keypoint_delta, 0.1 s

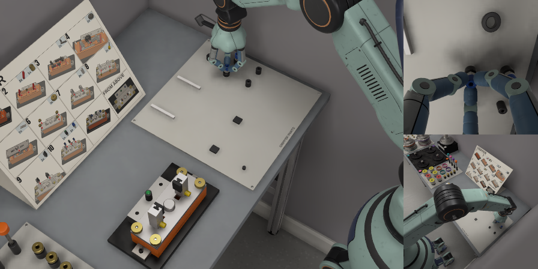R 71 1114 1031, 0 100 0, 90 0 43, 9, tips 0 -12 146, 11 6 146, -11 6 146. Base. Camera 1153, 0 81 58, 100 0 0

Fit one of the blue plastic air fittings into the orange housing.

R500500500508500504492500496t500506497i493496496m507496496 B500500500
